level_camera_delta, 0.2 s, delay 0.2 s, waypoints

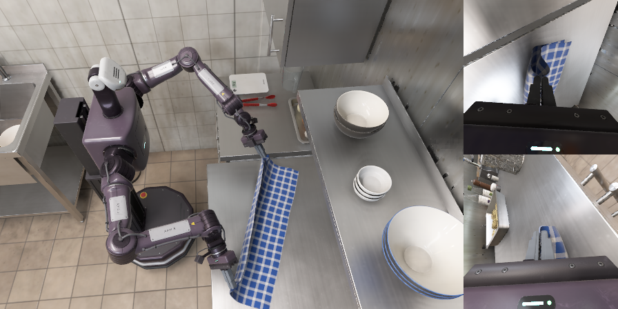R -18 1228 305, 37 54 -76, -67 72 18, 2. L 130 1226 887, 47 78 -41, 79 -58 -20, 2. Camera 2172, -1 81 59, 100 2 0

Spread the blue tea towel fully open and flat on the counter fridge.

R455556511516490517498 L455557511505500517498
